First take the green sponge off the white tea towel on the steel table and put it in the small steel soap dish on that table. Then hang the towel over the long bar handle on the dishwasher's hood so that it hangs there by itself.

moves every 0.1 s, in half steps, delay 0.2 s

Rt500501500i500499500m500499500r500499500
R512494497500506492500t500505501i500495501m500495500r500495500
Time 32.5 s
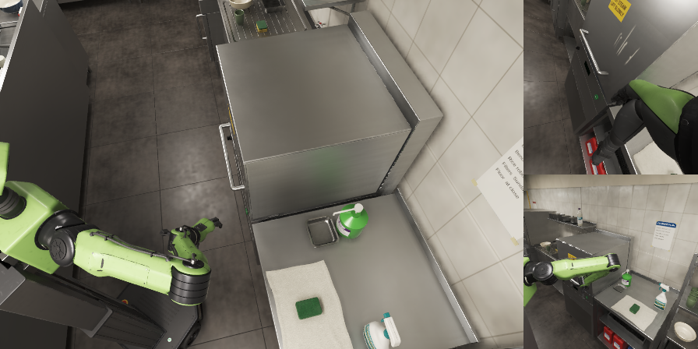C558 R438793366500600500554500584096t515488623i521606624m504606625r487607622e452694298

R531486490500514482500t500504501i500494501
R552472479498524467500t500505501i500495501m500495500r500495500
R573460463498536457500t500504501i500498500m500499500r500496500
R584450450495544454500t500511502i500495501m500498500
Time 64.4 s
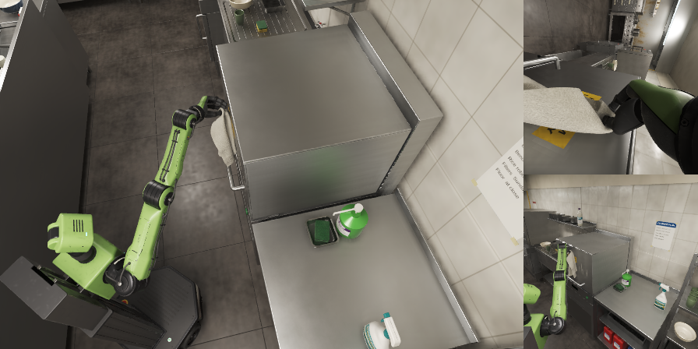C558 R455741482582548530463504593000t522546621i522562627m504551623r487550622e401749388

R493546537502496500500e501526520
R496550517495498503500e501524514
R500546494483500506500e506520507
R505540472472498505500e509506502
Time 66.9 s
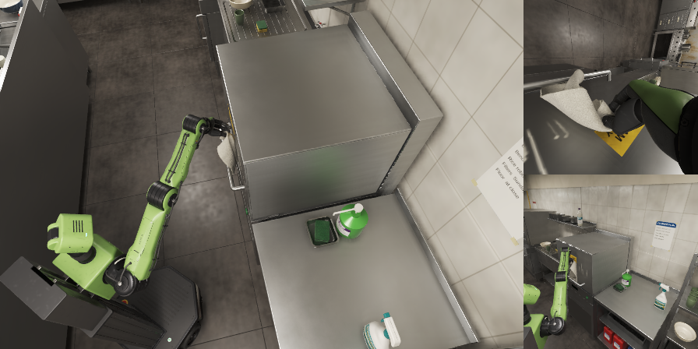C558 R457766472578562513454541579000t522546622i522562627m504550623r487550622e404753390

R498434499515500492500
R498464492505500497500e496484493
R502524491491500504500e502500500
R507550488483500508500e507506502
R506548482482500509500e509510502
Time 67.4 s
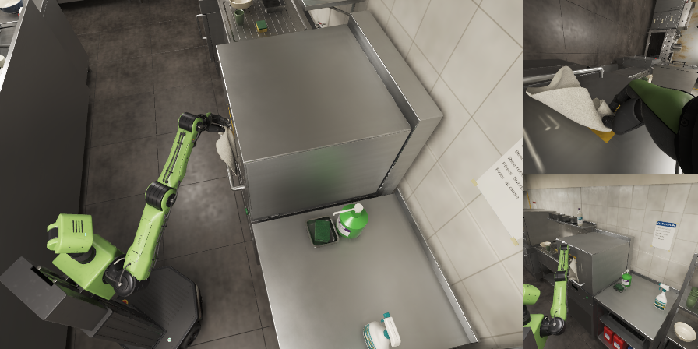C558 R457758471579559516456538581000t522546622i522562627m504550623r487550622e403751388

R506522468481496505500e509498494
R508506457483494504500e510492489
R507512461483498506500e511498493
R506534474484502510500e511512501
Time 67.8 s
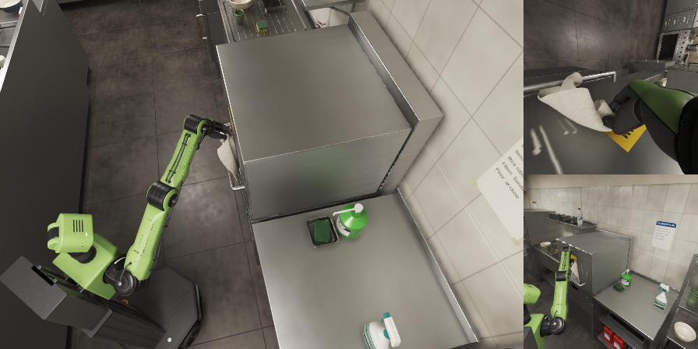C558 R458767467576564509453546575000t522546622i522561627m504550623r487550622e405752388

R501548489487510514500m500501501
R498552499494518516500
R493544506502526516500
R491534513508530515500
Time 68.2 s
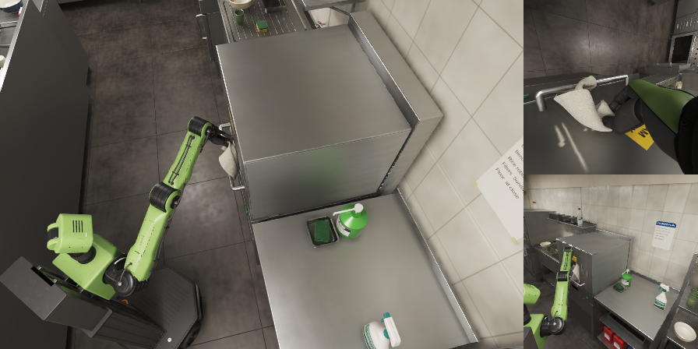C558 R459773461572570501450550571000t522546622i522561627m504550623r487550622e407754388

R486532520510530514500
R482536527509526512500
R481534532506516509500
R480528528
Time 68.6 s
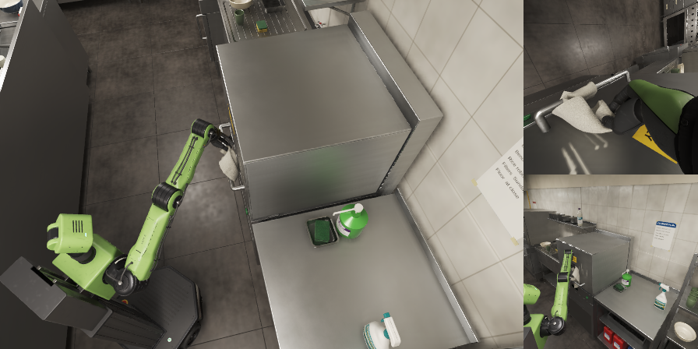C558 R457781463562578490460542582000t522545622i522561627m504551623r487550622e408757390

R488518517502500501500
Re496496501
Re497490497
R500498498500500500500e497486495
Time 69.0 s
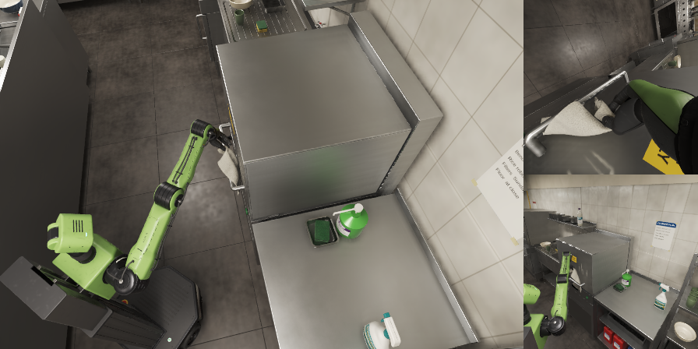C558 R454787468558580488465538585000t522545622i522561627m504551624r487550622e407763394

Re497486495
R498498500
hold
hold
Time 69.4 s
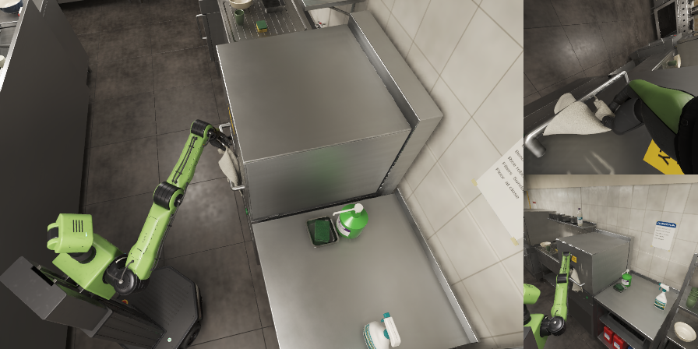C558 R454787468558580488465538586000t522545622i522561627m504551624r487550622e406761393

hold
hold
hold
R500498500
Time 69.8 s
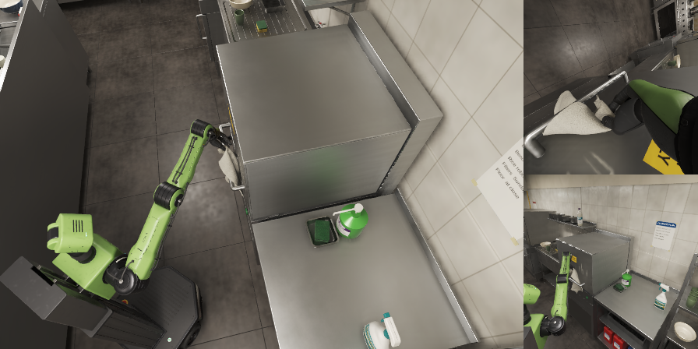C558 R453788468558580489465538586000t522545622i522561627m504551624r487550622e407762394

hold
hold
hold
hold
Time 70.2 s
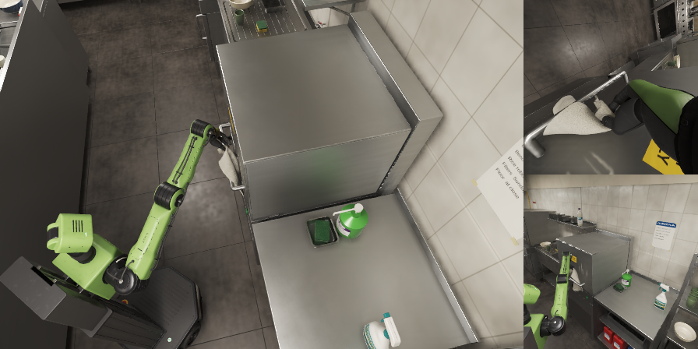C558 R453787468558580489465538586000t522545622i522561627m504551624r487550622e407763394

hold
hold
hold
hold
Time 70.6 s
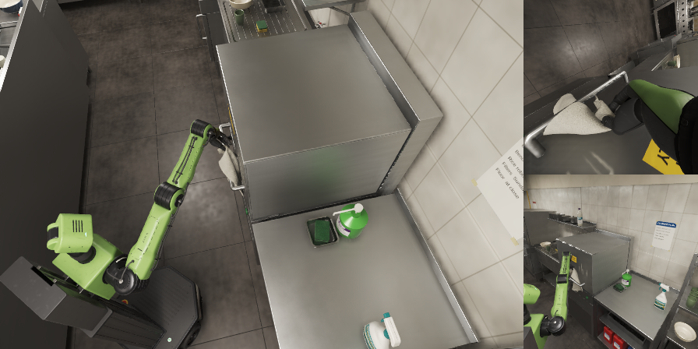C558 R453787468558580489465538586000t522545622i522561627m504551624r487550622e407763394

hold
hold
hold
hold
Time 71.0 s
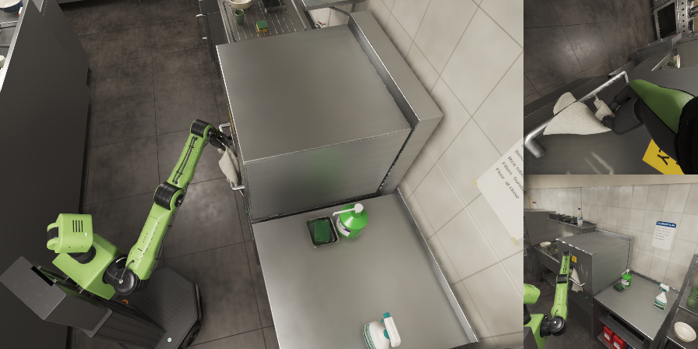C558 R453787468558580489465538586000t522545622i522561627m504551624r487550622e407763394

hold
hold
hold
hold
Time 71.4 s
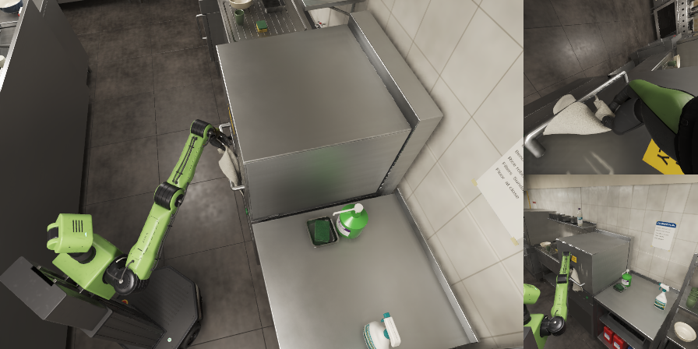C558 R453787468558580489465538586000t522545622i522561627m504551624r487550622e407763394

hold
R497490503504500499500
R491490506
R484518504497500503500
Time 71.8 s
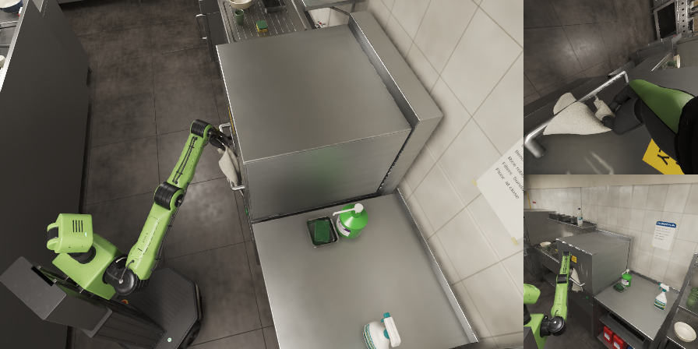C558 R453787468558580489465538586000t522545622i522561627m504551624r487550622e407763394

R475554500486500510500
R465570498481500513500
R452568498479500514500
R440558492476500512500
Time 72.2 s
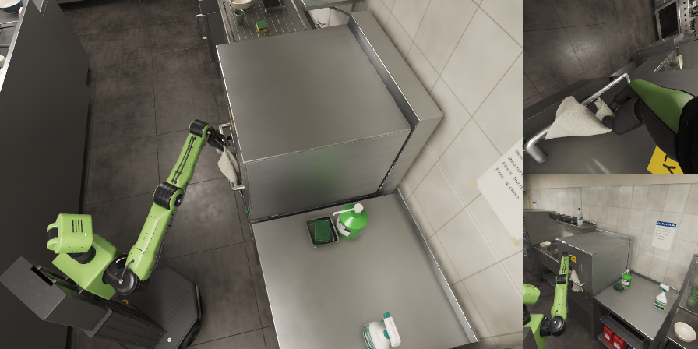C558 R450791469556581486464539585000t522545622i522561627m504551624r487550622e406765396

R435552487474502513500
R443556487476502512500
R459570494480502511500
R477580498484502510500
